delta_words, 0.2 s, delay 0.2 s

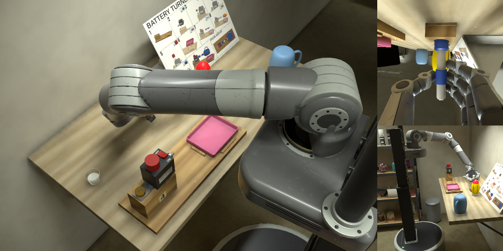R -52 949 983, 70 26 66, -69 0 73, 17, tips 0 -19 175, 30 20 177, 0 21 178, -30 16 177. Base. Camera 1056, -2 77 64, 100 3 0

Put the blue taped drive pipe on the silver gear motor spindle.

R left 1 up 24 close 17t500521491i500486496m500484494r500490497 B500500500
